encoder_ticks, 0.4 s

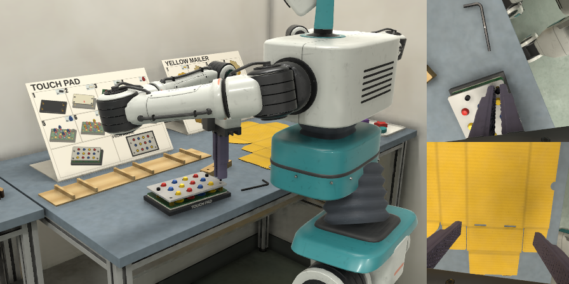R joints 102 82 -92 128 -83 97 -31, 332 -347 950, 0 0 -100, -97 23 0, 126. L joints 79 31 -82 132 84 -98 166, 291 88 888, 0 0 -100, -91 40 0, 9. Torso joints 336. Base. Camera -446 1027 1354, 60 -74 -30, -78 -63 0
3207,2986,997,3500,1105,3146,1695,126,2942,2403,1113,3547,3003,937,3931,9,336,0,0,2048

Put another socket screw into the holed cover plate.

3207,2986,997,3500,1105,3146,1695,126,2935,2403,1105,3544,2990,942,3929,6,336,0,0,2048
